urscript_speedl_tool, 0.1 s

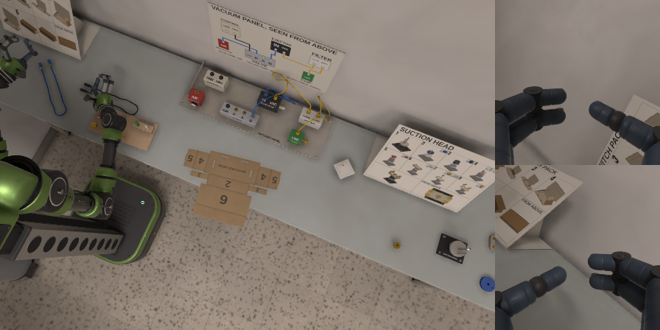R -630 1333 702, -13 -10 99, 80 -60 5, 22, tips 0 -20 129, 12 19 130, -12 19 130. L -835 1115 742, 47 -51 72, 45 84 31, 23, tips 0 20 130, 12 -20 131, -12 -19 131. Base. Camera 1438, 0 97 23, 100 0 0

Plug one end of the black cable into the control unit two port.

speedl(in_tool([0.026, -0.038, 0.015, 0.41, 0.52, -0.97]), a=5) # right
rq_move(211) # right
set_thumb([0.000, 0.000, 0.000]) # right
set_index([0.000, 0.000, 0.000]) # right
set_middle([0.000, 0.000, 0.000]) # right
speedl(in_tool([0.000, 0.000, 0.000, 0.00, 0.00, 0.00]), a=5) # left
rq_move(209) # left
set_thumb([0.000, 0.000, 0.000]) # left
set_index([0.000, 0.000, 0.000]) # left
set_middle([0.000, 0.000, 0.000]) # left
set_base([0.000, 0.000, 0.00])
